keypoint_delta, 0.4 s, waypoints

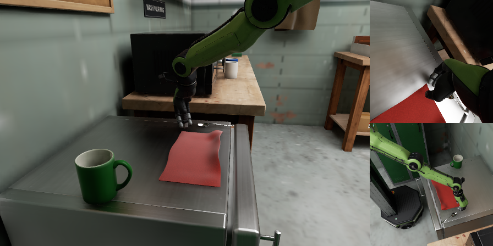R -8 323 792, 15 96 -24, -26 28 93, 19, tips 15 30 124, 21 64 125, 4 63 125, -13 64 122. Camera 354, -1 37 93, 100 2 0

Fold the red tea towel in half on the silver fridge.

R499473502502498494500502502t500500500i500500500m500500500r500500500
